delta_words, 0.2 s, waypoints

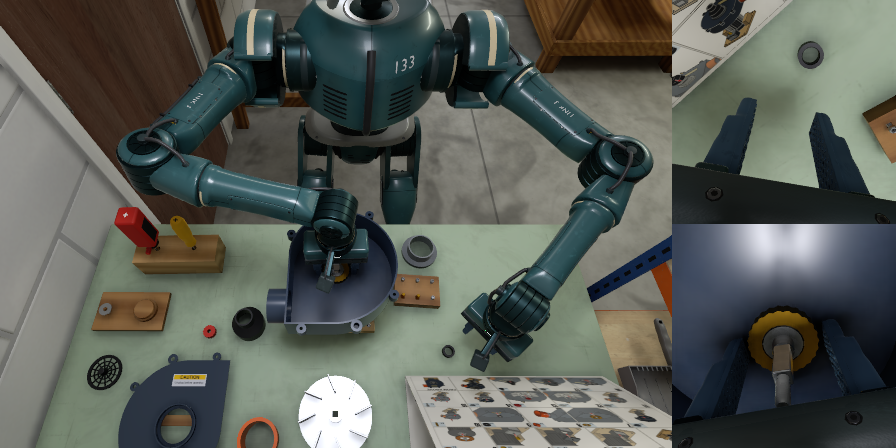R -4 704 301, 0 100 0, -100 0 -3, 58. L 281 780 180, 0 100 0, -62 0 79, 43. Base. Camera 1635, -1 87 50, 100 1 0

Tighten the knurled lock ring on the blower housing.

R down 1 tipaway 0 close 19 L down 1 tipaway 0 B500500500
